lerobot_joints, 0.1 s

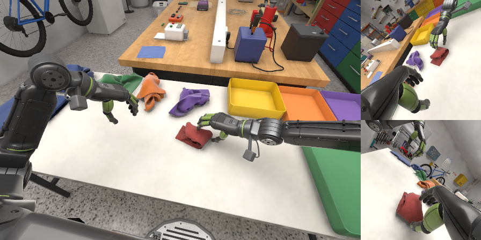R joints 95 39 -126 105 66 8 16, 465 -16 57, 16 43 -89, 32 83 46, 60, tips 15 9 125, 21 84 126, 4 84 125, -12 85 122, -28 87 109. L joints 27 52 0 126 76 -96 -1, 396 265 171, 0 0 -100, -75 66 0, 49, tips 15 -15 125, 21 -79 125, 4 -79 125, -13 -80 122, -28 -81 109. Torso joints 379. Base. Head 11 49. Camera 99 16 545, 64 13 -76, 20 -98 0
{"right_j1.pos": 94.5, "right_j2.pos": 39.2, "right_j3.pos": -126.5, "right_j4.pos": 105.0, "right_j5.pos": 66.5, "right_j6.pos": 8.1, "right_j7.pos": 16.3, "right_grip.pos": 62, "right_thumb_x.pos": 15.2, "right_thumb_y.pos": 9.5, "right_thumb_z.pos": 124.8, "right_index_x.pos": 20.8, "right_index_y.pos": 84.0, "right_index_z.pos": 125.7, "right_middle_x.pos": 4.1, "right_middle_y.pos": 84.1, "right_middle_z.pos": 125.4, "right_ring_x.pos": -12.4, "right_ring_y.pos": 84.7, "right_ring_z.pos": 121.9, "right_little_x.pos": -27.6, "right_little_y.pos": 87.3, "right_little_z.pos": 109.5, "left_j1.pos": 26.5, "left_j2.pos": 51.6, "left_j3.pos": -0.3, "left_j4.pos": 126.0, "left_j5.pos": 75.8, "left_j6.pos": -96.1, "left_j7.pos": -1.1, "left_grip.pos": 51, "left_thumb_x.pos": 14.8, "left_thumb_y.pos": -14.6, "left_thumb_z.pos": 124.6, "left_index_x.pos": 20.8, "left_index_y.pos": -78.8, "left_index_z.pos": 125.4, "left_middle_x.pos": 4.1, "left_middle_y.pos": -78.9, "left_middle_z.pos": 125.4, "left_ring_x.pos": -12.6, "left_ring_y.pos": -79.8, "left_ring_z.pos": 121.9, "left_little_x.pos": -27.7, "left_little_y.pos": -81.5, "left_little_z.pos": 109.3, "t1.pos": 379.4, "forward.pos": 0.0, "left.pos": 0.0, "turn_left.pos": 0.0, "pan.pos": 11.4, "tilt.pos": 49.0}

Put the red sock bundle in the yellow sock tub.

{"right_j1.pos": 90.4, "right_j2.pos": 40.0, "right_j3.pos": -122.2, "right_j4.pos": 104.5, "right_j5.pos": 65.4, "right_j6.pos": 6.0, "right_j7.pos": 15.1, "right_grip.pos": 63, "right_thumb_x.pos": 15.3, "right_thumb_y.pos": 9.2, "right_thumb_z.pos": 124.9, "right_index_x.pos": 20.8, "right_index_y.pos": 83.5, "right_index_z.pos": 125.7, "right_middle_x.pos": 4.0, "right_middle_y.pos": 84.4, "right_middle_z.pos": 125.4, "right_ring_x.pos": -12.5, "right_ring_y.pos": 84.5, "right_ring_z.pos": 121.9, "right_little_x.pos": -27.6, "right_little_y.pos": 87.3, "right_little_z.pos": 109.4, "left_j1.pos": 26.5, "left_j2.pos": 51.6, "left_j3.pos": -0.3, "left_j4.pos": 126.0, "left_j5.pos": 75.8, "left_j6.pos": -96.1, "left_j7.pos": -1.1, "left_grip.pos": 51, "left_thumb_x.pos": 14.9, "left_thumb_y.pos": -14.4, "left_thumb_z.pos": 124.6, "left_index_x.pos": 20.8, "left_index_y.pos": -79.0, "left_index_z.pos": 125.4, "left_middle_x.pos": 4.1, "left_middle_y.pos": -78.6, "left_middle_z.pos": 125.4, "left_ring_x.pos": -12.6, "left_ring_y.pos": -79.2, "left_ring_z.pos": 122.0, "left_little_x.pos": -27.6, "left_little_y.pos": -81.2, "left_little_z.pos": 109.2, "t1.pos": 380.1, "forward.pos": 0.0, "left.pos": -0.1, "turn_left.pos": 0.0, "pan.pos": 11.4, "tilt.pos": 49.0}
